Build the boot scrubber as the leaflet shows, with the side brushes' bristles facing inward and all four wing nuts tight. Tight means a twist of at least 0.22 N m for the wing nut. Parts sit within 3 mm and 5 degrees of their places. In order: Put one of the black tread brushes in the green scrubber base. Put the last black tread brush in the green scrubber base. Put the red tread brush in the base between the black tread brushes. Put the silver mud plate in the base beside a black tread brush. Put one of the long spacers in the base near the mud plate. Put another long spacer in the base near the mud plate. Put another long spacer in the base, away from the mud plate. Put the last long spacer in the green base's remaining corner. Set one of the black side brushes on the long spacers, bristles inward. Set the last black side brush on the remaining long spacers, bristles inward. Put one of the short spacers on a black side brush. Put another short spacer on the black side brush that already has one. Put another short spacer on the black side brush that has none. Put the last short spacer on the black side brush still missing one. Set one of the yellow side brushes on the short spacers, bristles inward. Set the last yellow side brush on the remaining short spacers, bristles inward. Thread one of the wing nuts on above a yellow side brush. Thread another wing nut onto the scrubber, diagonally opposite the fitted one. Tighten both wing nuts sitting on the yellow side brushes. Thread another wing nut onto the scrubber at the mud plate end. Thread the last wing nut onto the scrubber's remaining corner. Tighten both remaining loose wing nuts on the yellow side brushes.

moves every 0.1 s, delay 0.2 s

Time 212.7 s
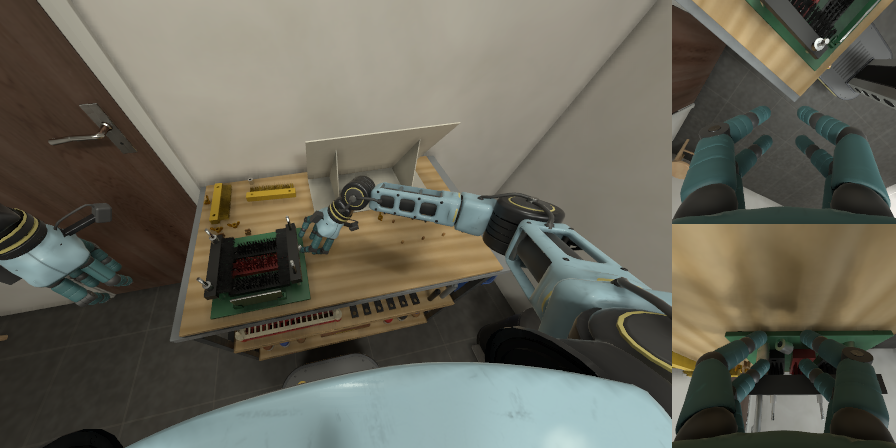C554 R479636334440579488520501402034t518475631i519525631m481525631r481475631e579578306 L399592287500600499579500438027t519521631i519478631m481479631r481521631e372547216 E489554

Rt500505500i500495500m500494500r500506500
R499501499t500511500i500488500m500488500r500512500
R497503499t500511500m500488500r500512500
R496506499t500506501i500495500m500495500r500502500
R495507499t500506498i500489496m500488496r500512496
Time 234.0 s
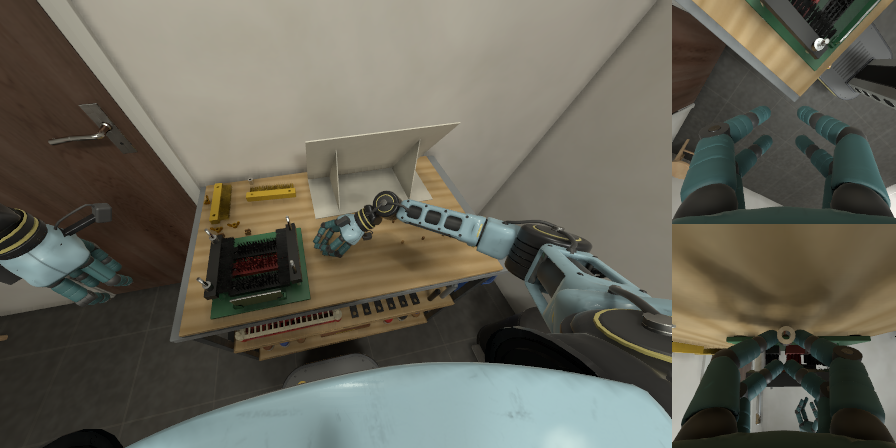C554 R488638333420558484521501402013t519488631i519517632m481508629r481492629e589585296 L399592287499600499579500438027t519521631i519478631m481479631r481521631e372547216 E489554

R498467498508500464500t500505498i500491497m500497499r500502499
R497469500509500460500t500506497i500490496m500496498r500503498
R498471501510501459500t500507497i501489496m500496498r500504498
R497472501510501460500i501487496m500495498r500505498
R498474500510501462500t500507498i501486495m500495498r500505498
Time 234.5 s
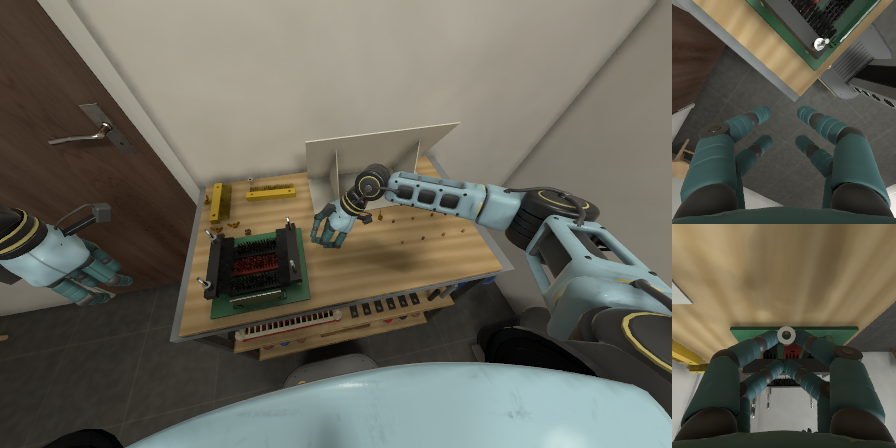C554 R488627332448584488522500402012t519488630i519517631m481506628r481492628e586574305 L399592287499600499579500438027t519521631i519478631m481479631r481521631e372547217 E489554

R498477500509500466500i501487495
R499482500507500472500t500507497i501487495r500505498
R499487500505500479500
R500492499503500486500
hold
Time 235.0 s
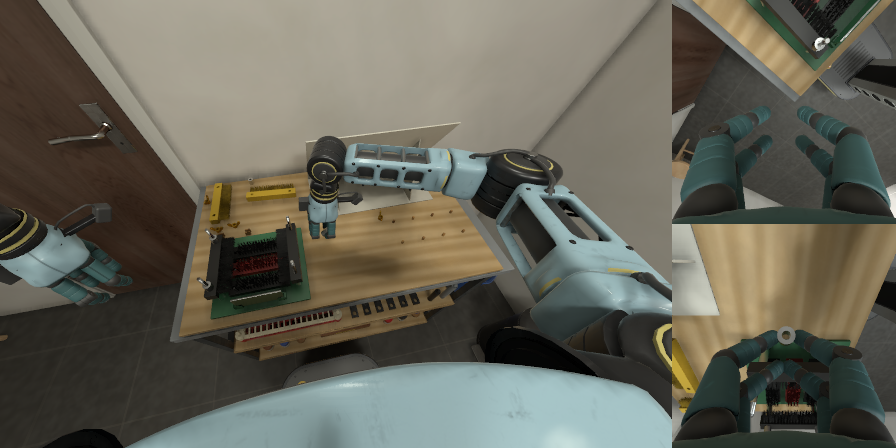C554 R487619333489599499522501402012t519488630i519516631m481506628r481493628e569562314 L399592287499600499579500438027t519521631i519478631m481479631r481521631e372547216 E489554

Rt500505499i501491497m500499500r500501500
Rt500503500i501495499m500502501r500498501
R501499499i501495499
Ri501494498
Ri501494498
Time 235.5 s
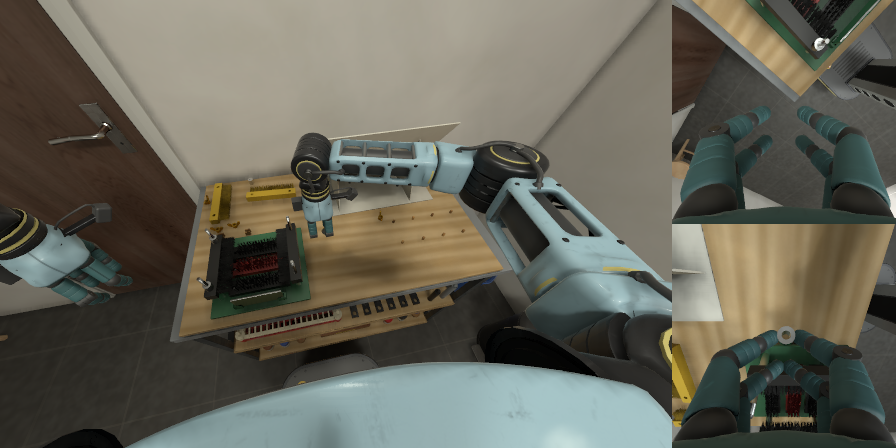C554 R487617333499600501522501402013t519488631i519517632m481507629r481492629e563559316 L399592287499600500578500438027t519521631i519478631m481479631r481521631e372547216 E489554

R500499498500495499500t500506497i501489496m500496498r500504498
R499497496501487498500i501488496
R497494492502472495500t500508497i502487496m500494498r500506498
R494491487505455492500i502486495
R492488482507441490500i502486495m500495498
R490485480510432490500t500509496i502484493m500492496r500508496
